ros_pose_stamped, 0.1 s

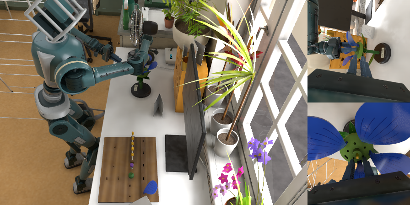R 487 -2 934, -26 -2 -97, 10 -100 0, 24. L 402 109 946, 54 -80 -24, -14 20 -97, 11. Base. Camera -127 -1315 2111, 35 61 -71, 89 -44 6
right_pose: {position: {x: 0.4867, y: -0.0017, z: 0.9339}, orientation: {x: 0.990, y: 0.048, z: -0.129, w: 0.006}}
right_gripper: {position: 0.0239}
left_pose: {position: {x: 0.4015, y: 0.1093, z: 0.9455}, orientation: {x: -0.232, y: 0.753, z: -0.589, w: 0.180}}
left_gripper: {position: 0.0111}
base: {forward: 0.0000, left: 0.0000, turn_left: 0.000}

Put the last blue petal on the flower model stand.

right_pose: {position: {x: 0.4920, y: -0.0020, z: 0.9548}, orientation: {x: 0.990, y: 0.048, z: -0.129, w: 0.006}}
base: {forward: 0.0001, left: 0.0000, turn_left: 0.000}
